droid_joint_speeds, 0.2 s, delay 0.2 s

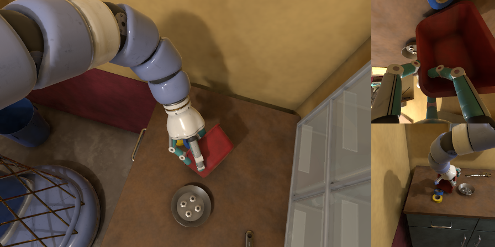R joints -24 31 -24 -8 -37 -27 79, 680 301 126, 50 -42 -76, 87 20 46, 23, tips 0 -28 148, -2 -2 134, -25 9 148. Torso joints 689. Camera 659 110 731, -6 41 -91, 96 28 7

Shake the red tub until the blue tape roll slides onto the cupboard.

[-0.24, -0.07, 0.30, 0.19, 0.13, -0.08, -0.55, 0.81, 0.000, 0.000, 0.000, 0.000, 0.000, 0.000, 0.000, 0.000, 0.000, 0.000]
